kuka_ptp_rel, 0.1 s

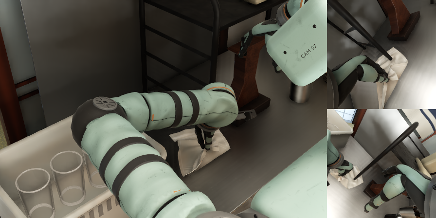R joints 73 99 -34 140 117 -98 95, 388 -261 1112, 0 0 -100, 100 0 0, 81, tips 13 -10 103, 18 89 104, 3 90 105. L joints 102 17 -90 96 78 -78 114, 431 -146 906, -9 -5 -100, -93 36 7, 0, tips 12 -33 106, 18 -42 105, 4 -41 106. Torso joints 230. Camera -101 474 1604, 60 -54 -59, -67 -74 -1

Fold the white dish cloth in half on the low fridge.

L: PTP_REL {A1 -0.44, A2 0.09, A3 0.43, A4 -1.60, A5 0.00, A6 0.82, A7 -1.00}
